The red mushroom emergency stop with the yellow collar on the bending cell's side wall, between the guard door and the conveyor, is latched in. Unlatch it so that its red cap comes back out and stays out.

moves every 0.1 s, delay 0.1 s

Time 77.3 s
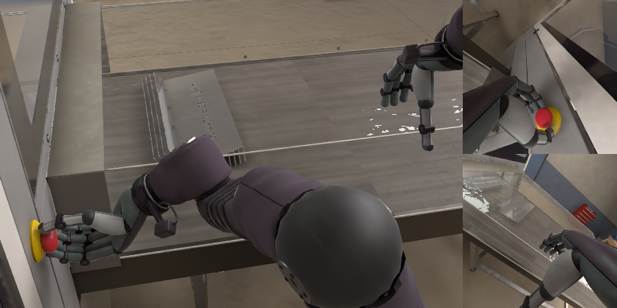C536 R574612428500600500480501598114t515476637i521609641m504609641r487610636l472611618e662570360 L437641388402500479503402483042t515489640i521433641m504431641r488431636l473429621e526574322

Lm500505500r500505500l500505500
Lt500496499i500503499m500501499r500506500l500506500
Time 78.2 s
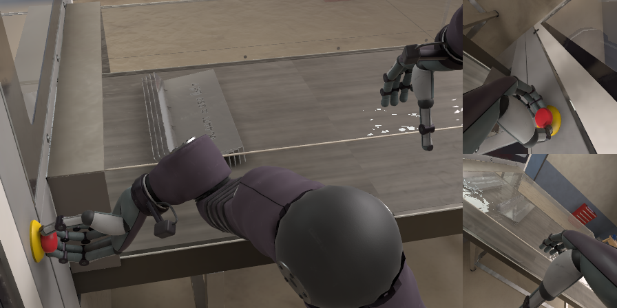C536 R574612428500600500480501598114t515476637i521609641m504609641r487610636l472611618e662570360 L437641388402501479503402483032t515482639i522435641m504435640r488442636l473439621e526574322

Lm501510497
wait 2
L504498499
L506498500
L509498500
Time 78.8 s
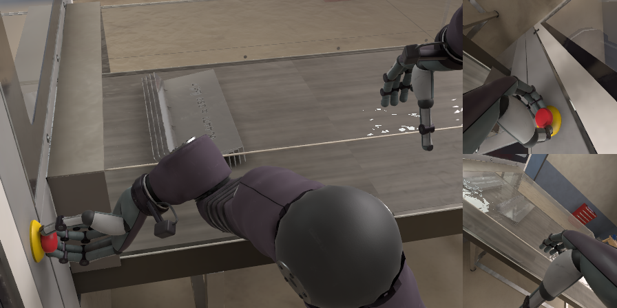C536 R573612428500600500480501598114t515476637i521609641m504609641r487610636l472611618e662570360 L437641388402501479503402483032t515483639i522436641m504435641r488443636l473440621e526574322

L511498501
L513498501
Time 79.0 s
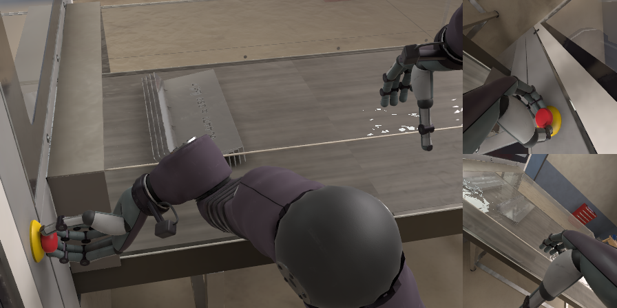C536 R573612428500600500480501598114t515476637i521609641m504609641r487610636l472611618e662570360 L437641388402501479503402483032t515483639i522436641m504435641r488443636l473440621e526574322

L513498502
L511498501
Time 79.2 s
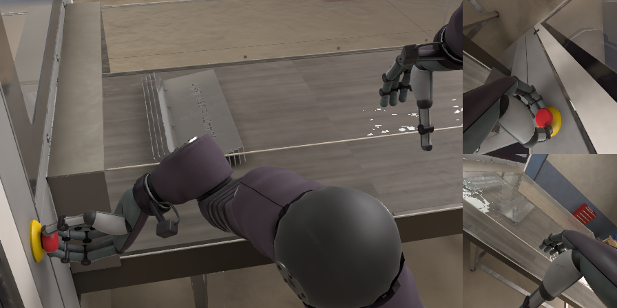C536 R573612427500600500479501598114t515476637i521609641m504609641r487610636l472611618e662570360 L438641388402501479503402483032t515483639i522436641m504435641r488443636l473440621e526574321

R501499499
hold
